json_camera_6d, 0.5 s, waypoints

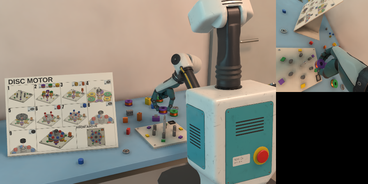R 107 67 1770, 0 94 33, -96 -9 25, 29, tips 15 26 124, 23 70 125, 6 70 125, -10 42 56, -22 42 51. Base. Camera 781, -1 -94 -35
{"arm": {"position": [0.107, 0.067, 1.770], "rotation": [-0.269, 0.320, -0.908, -0.963, -0.090, 0.253], "gripper": 0.029, "thumb": [0.015, 0.026, 0.124], "index": [0.023, 0.070, 0.125], "middle": [0.006, 0.070, 0.125], "ring": [-0.010, 0.042, 0.056], "little": [-0.022, 0.042, 0.051]}, "base": [0.000, 0.000, 0.000]}

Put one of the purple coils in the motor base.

{"arm": {"position": [0.073, 0.095, 1.750], "rotation": [-0.116, 0.321, -0.940, -0.993, -0.040, 0.109], "gripper": 0.015, "thumb": [0.016, 0.040, 0.120], "index": [0.022, 0.062, 0.123], "middle": [0.006, 0.063, 0.123], "ring": [-0.010, 0.041, 0.057], "little": [-0.021, 0.041, 0.051]}, "base": [0.000, 0.000, 0.000]}
